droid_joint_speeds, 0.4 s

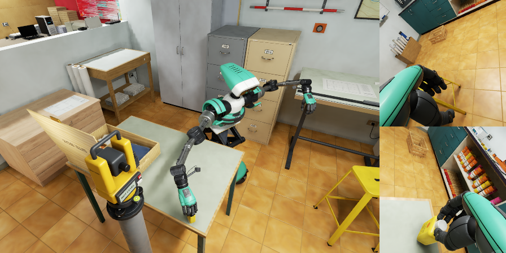R joints 98 66 -49 20 84 -66 -43, 543 -748 886, 8 -1 -100, 98 -18 8, 16, tips 16 33 123, 21 63 125, 4 66 125, -13 60 122, -27 62 109. L joints 118 98 -76 110 107 -78 -14, 455 409 1003, 3 -2 -100, -88 47 -3, 41, tips 15 -19 124, 21 -74 125, 4 -75 125, -12 -75 122, -28 -78 109. Torso joints 140. Base. Camera 1040 -1106 1862, -66 47 -59, 59 81 -1

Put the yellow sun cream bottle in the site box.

[-0.11, 0.22, 0.02, 0.46, 0.00, -0.09, 0.30, 0.98, 0.000, 0.006, -0.002, 0.000, -0.003, 0.000, 0.000, 0.000, 0.000, 0.000, 0.000, 0.000, 0.000, 0.000, 0.000, 0.00, 0.00, 0.00, 0.00, 0.00, 0.00, 0.00, 0.58, 0.000, 0.000, 0.000, 0.000, 0.000, 0.000, 0.000, 0.000, 0.000, 0.000, 0.000, 0.000, 0.000, 0.000, 0.000, 0.000, 0.000, 0.000, 0.000]
